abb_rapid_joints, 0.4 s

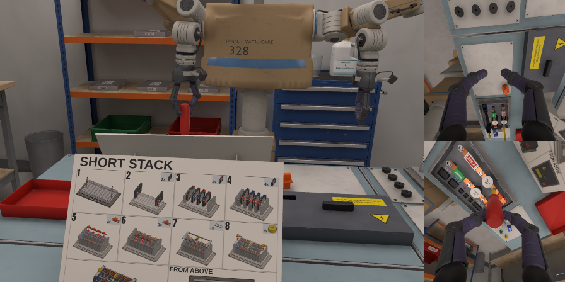R joints 120 18 -124 99 -66 25 -154, 396 -210 240, -3 -5 -100, 78 -63 0, 22, tips 0 -20 145, 0 19 146. L joints 119 49 -119 117 -75 13 -25, 347 332 226, 0 0 -100, 100 0 0, 24, tips 0 20 146, 0 -20 146. Torso joints 628. Base. Camera 1551 25 537, -94 -12 -32, -13 99 1
T_ROB_R: MoveAbsJ [120.1,18.2,-123.8,99.3,-65.6,25.4,-153.6], vmax, fine, tool0;
T_ROB_R: g_MoveTo 22.5;
T_ROB_R: Set_thumb [0.0,-20.0,145.1];
T_ROB_R: Set_index [0.0,19.1,146.0];
T_ROB_L: MoveAbsJ [118.9,48.6,-119.4,117.2,-75.1,13.1,-24.8], vmax, fine, tool0;
T_ROB_L: g_MoveTo 24.2;
T_ROB_L: Set_thumb [0.0,20.3,145.7];
T_ROB_L: Set_index [0.0,-20.4,146.2];
Set_torso [627.5];
Set_base [0.0,0.0,0.0];

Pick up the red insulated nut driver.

T_ROB_R: MoveAbsJ [119.8,17.7,-124.0,98.3,-65.5,25.6,-154.1], vmax, fine, tool0;
T_ROB_R: g_MoveTo 7.5;
T_ROB_R: Set_thumb [0.0,10.2,129.6];
T_ROB_R: Set_index [0.0,-24.0,120.0];
T_ROB_L: g_MoveTo 24.3;
T_ROB_L: Set_thumb [0.0,20.4,145.6];
T_ROB_L: Set_index [0.0,-20.5,146.1];
